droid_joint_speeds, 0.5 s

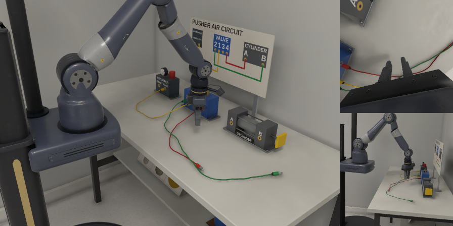R joints 6 53 90 1 37 27, 512 -45 857, 0 1 -100, -56 -83 -1, 28. Torso joints 565. Base. Camera -207 -975 1460, 48 76 -44, 85 -53 1

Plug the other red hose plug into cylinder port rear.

[0.50, -0.06, 0.27, 0.01, -0.20, 0.52, 0.72, 0.000, 0.000, 0.000, 0.000]
